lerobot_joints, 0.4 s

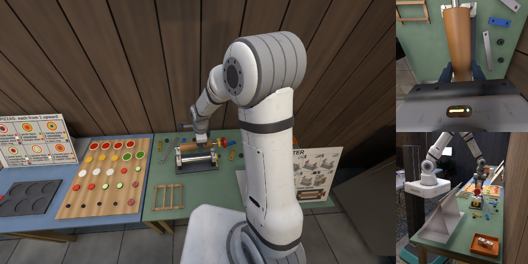R joints -33 27 119 0 34 103, 439 247 182, 0 0 -100, 94 34 0, 43. Torso joints 602. Base. Camera 0 167 810, 64 13 -76, 20 -98 0
{"j1.pos": -32.9, "j2.pos": 26.9, "j3.pos": 119.2, "j4.pos": 0.2, "j5.pos": 34.1, "j6.pos": 103.1, "grip.pos": 39, "t1.pos": 602.3, "forward.pos": 0.0, "left.pos": 0.0, "turn_left.pos": 0.0}

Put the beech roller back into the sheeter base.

{"j1.pos": -33.1, "j2.pos": 29.4, "j3.pos": 119.9, "j4.pos": -0.2, "j5.pos": 30.6, "j6.pos": 104.4, "grip.pos": 30, "t1.pos": 602.4, "forward.pos": 0.2, "left.pos": 0.0, "turn_left.pos": 0.0}
